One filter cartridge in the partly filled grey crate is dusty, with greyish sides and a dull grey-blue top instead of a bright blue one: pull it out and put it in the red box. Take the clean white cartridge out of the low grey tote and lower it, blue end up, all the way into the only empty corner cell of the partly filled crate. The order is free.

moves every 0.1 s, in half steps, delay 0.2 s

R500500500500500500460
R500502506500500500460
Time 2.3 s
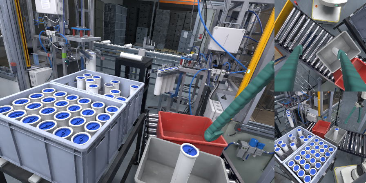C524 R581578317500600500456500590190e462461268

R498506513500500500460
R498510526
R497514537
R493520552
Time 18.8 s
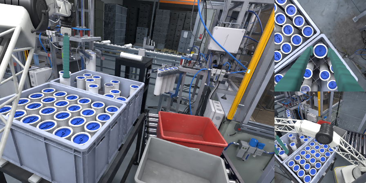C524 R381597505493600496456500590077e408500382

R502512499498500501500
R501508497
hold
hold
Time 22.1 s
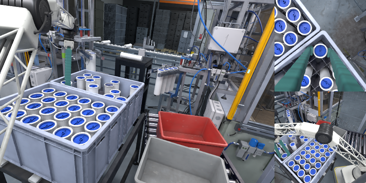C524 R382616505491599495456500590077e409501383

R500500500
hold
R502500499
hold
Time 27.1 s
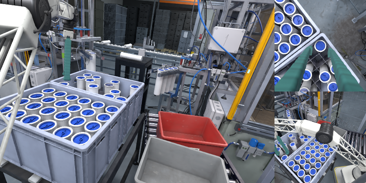C524 R382600505491599496456500590085e410500382

hold
hold
hold
R508498500499498498522
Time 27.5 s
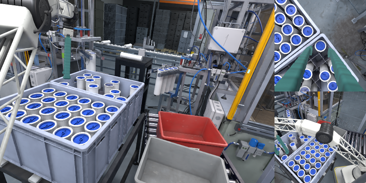C524 R382598505490599496456500590085e410500382

R517496501501494497500
R528498504505492496500
R539498505508488493500
R552496505510484491500
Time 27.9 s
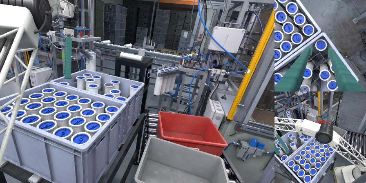C524 R384598506492600496454500589085e410500382

R563496506512480490500
R571498507513476488500
R573498507515476487500
R573498507514476485500
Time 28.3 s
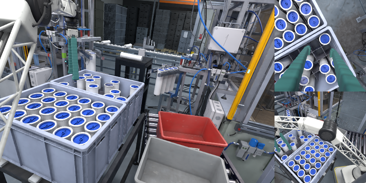C524 R396597507498600502442497582107e413495377

R575494506514474485500
R576496508514474485500
R577494505515476487500
R575494506515476487500
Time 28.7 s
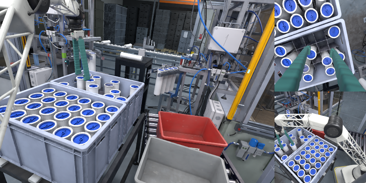C524 R412597509505599513427495568107e417486368

R575494506514474485500
R575494506514476485500
R576494508515476487500
R573496507515476487500
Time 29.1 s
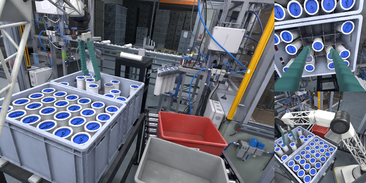C524 R428597510510597524415496553107e422478359

R574504509515476487500
R566510511511482488500
R560520513506490492500
R545528516503496497500
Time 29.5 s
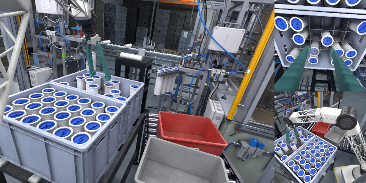C524 R444597512513593536407499537107e428472350

R536530516
R525524513501500497500
R517516507
R509506501
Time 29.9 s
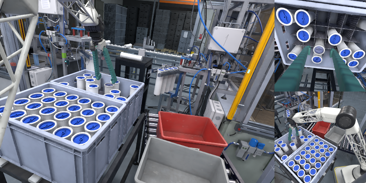C524 R454603516513592538406500534107e433473351

hold
R500500500
R500500500
hold
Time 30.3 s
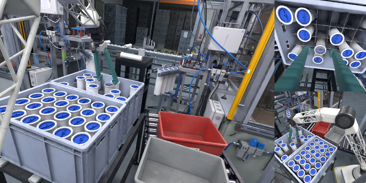C524 R455604516514591538406500533107e433474352

hold
R501504502
R502510506
R503522510
R505530511
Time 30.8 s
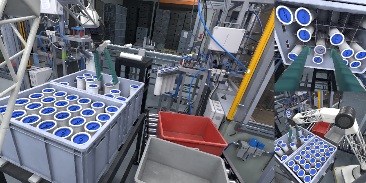C524 R455605517514591538406500534107e433474353

R506536513
R507538515
R507538515
R507534515
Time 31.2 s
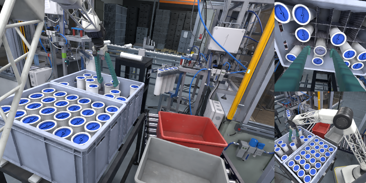C524 R456611519514591538406500534107e434476356

R503522510
R502516506
hold
hold
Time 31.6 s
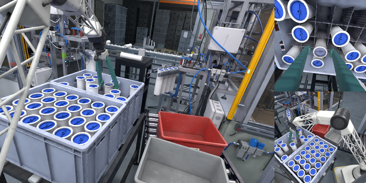C524 R457618522514592538406500534107e434480361

hold
R500500500500500500460
hold
hold
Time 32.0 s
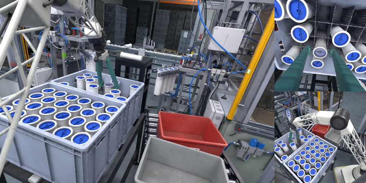C524 R457619523514591538406500534107e434480361

R501498497
hold
hold
hold
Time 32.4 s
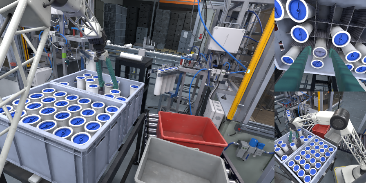C524 R457619523514591538406500534092e434480361

hold
hold
hold
hold
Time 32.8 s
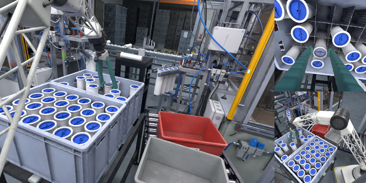C524 R457619522514591538406501534078e434480361

hold
R500494500
R500486500
R500474500
R498464501
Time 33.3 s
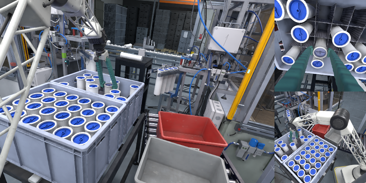C524 R457619523514591538406501534078e434480361

R498452501
R500444500
R500432500
R500424500
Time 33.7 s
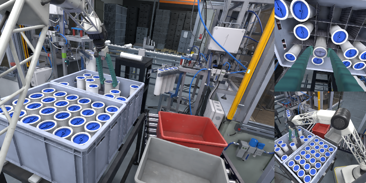C524 R457611523514592538406501534078e434479359

R502420499
R501422497
R501422497
R500422500
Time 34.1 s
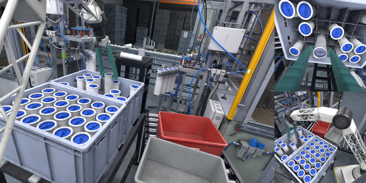C524 R457595523514592538406501534078e434477357

R500424500
R500424500
R499422498
R500422500
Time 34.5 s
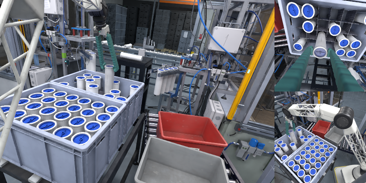C524 R457579522514592538406501534078e434475354

R500422500
R500422500
R502420499
R502420499
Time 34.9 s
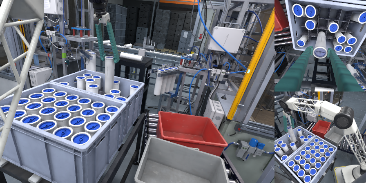C524 R457562523514592538406501534078e434475354

R502422499
R502424499
R502432499
R500442500
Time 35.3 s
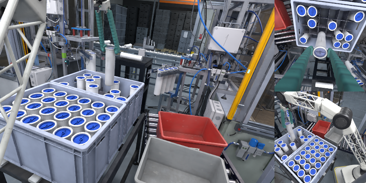C524 R457545522514592538406500534078e434477357

R500452500
R499462498
R499472498
R499480498
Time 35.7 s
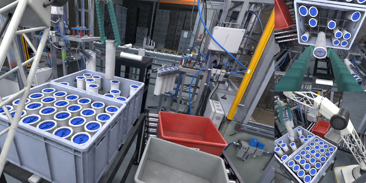C524 R457534522514592538406500534078e435480361

hold
hold
R500496500
hold
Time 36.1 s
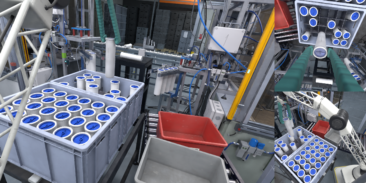C524 R457531522514591538406501534078e435481363

hold
R509496495
R518496490
R531496484501502502500
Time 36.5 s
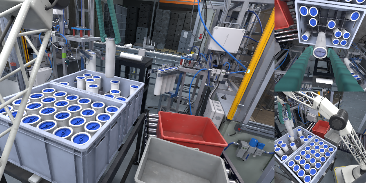C524 R457531523514591538406501534078e435481363

R541496477500504500500
R556496470500504500500
R569496466500504500500
R586496459500506500500
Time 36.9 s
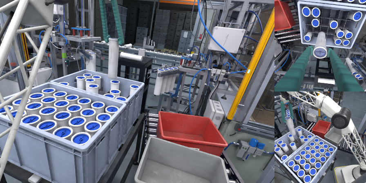C524 R465531519514591538406500535078e437479359

R593498455500508500500
R594500452499508498500
R596498451499506498500
R594498452497506499500
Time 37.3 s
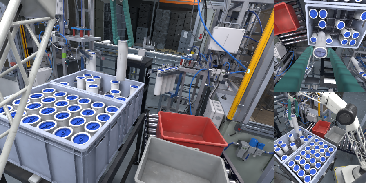C524 R484531511515591538408499539078e444473350

R592496453497508499500
R593496455499508498500
R594496452499508498500
R594496452499508498500
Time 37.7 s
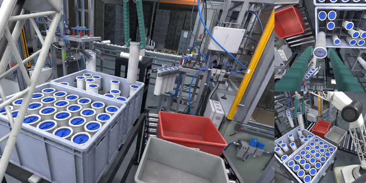C524 R504531501517591537410499543078e452470343

R595500456499508498500
R593502455499508498500
R590508453497508499500
R590516453497508499500
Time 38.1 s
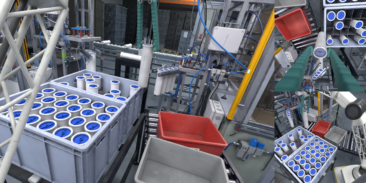C524 R524531491519591536412499548078e459468337

R589522458499506498500
R589524458499506498500
R589526456499508498500
R589534458499508498500
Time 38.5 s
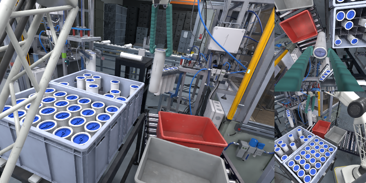C524 R544536482520591535414499552078e466467333

R587536456499506498500
R589536456499506498500
R588536454497508499500
R587534456497508499500
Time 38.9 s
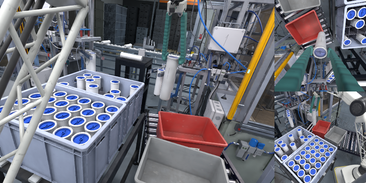C524 R563543473522591535417499556078e473467329

R588536458497508499500
R588534458499506498500
R584534459499506498500
R578538461499508498500
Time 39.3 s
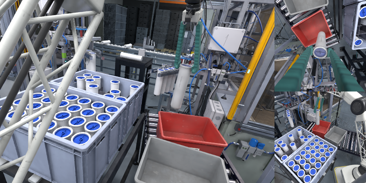C524 R583552464523592533420499560078e481468327

R573546465499508498500
R560556471499506498500
R547566475499504498500
R534574481
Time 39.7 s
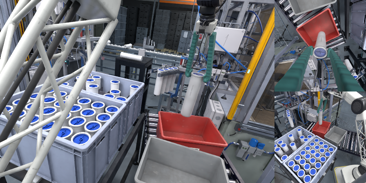C524 R599562456525591532423499563078e488471325

R525582486
R514592491
R505598496
R502598499
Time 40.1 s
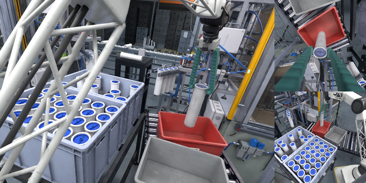C524 R607579453526591532423500564078e492472325

R502596499
R500588500
R500578500
R497562499
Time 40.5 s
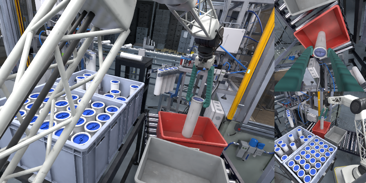C524 R607601453526591532423500564078e495474327

R496552499
R497536499
R499524498
hold
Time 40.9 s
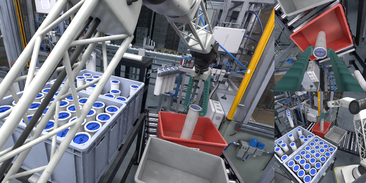C524 R607614453526591532423500564078e497476329

hold
hold
R500498500
hold
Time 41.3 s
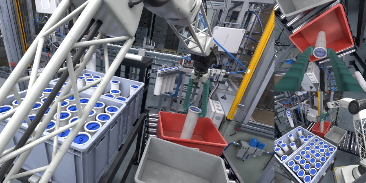C524 R607617453526591531423500564078e498477330

hold
R499500498
R499504498
R500506500
R500506500
R500508500
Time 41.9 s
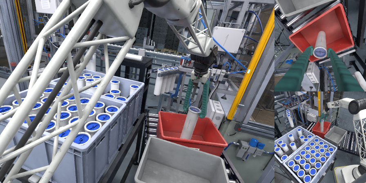C524 R607617453526591531423500564078e498477330

R498508501
R498506501
R500504500
R500504500
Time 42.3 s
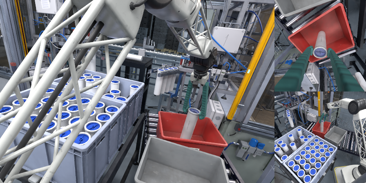C524 R607620453526591531423500564078e498478331

R500502500
R499500498
R499500498
R500500500
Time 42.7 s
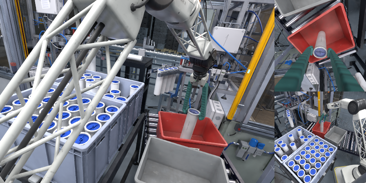C524 R607621453526591531423500564078e498478331

R500500500
R500502500
hold
R500502500
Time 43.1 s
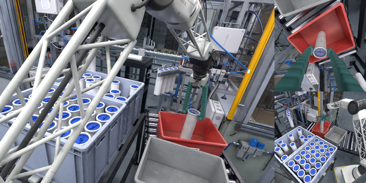C524 R607622453526591531423500564078e499478331

hold
R499502498
R497504499
R500498500
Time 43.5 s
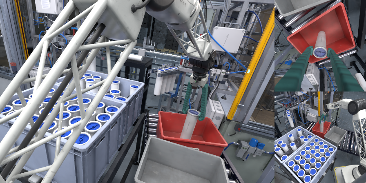C524 R607622453526591531423500564078e499479332

R500498500
hold
hold
hold
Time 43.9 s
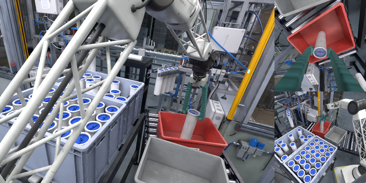C524 R607622453526591531423500564078e499479332

hold
R500500500500500500530
hold
hold
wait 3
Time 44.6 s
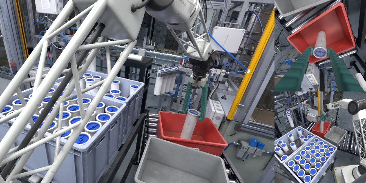C524 R607622453526591531423500564080e499479332

hold
hold
hold
hold
